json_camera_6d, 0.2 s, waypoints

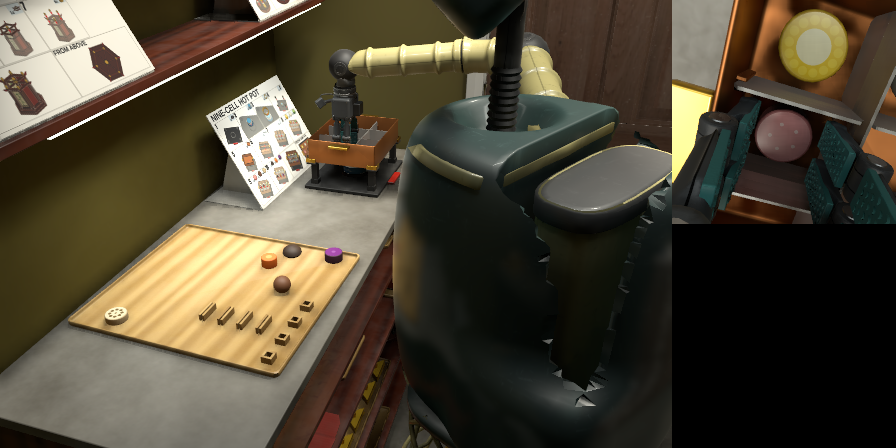R 29 -233 1894, 3 88 47, 35 -45 82, 45. Base. Camera 828, -3 -88 -47
{"arm": {"position": [0.029, -0.233, 1.894], "rotation": [-0.935, -0.146, 0.323, 0.353, -0.451, 0.820], "gripper": 0.045}, "base": [0.000, 0.000, 0.000]}

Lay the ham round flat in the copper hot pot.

{"arm": {"position": [0.029, -0.264, 1.873], "rotation": [-0.935, -0.146, 0.322, 0.353, -0.454, 0.818], "gripper": 0.046}, "base": [0.000, 0.000, 0.000]}
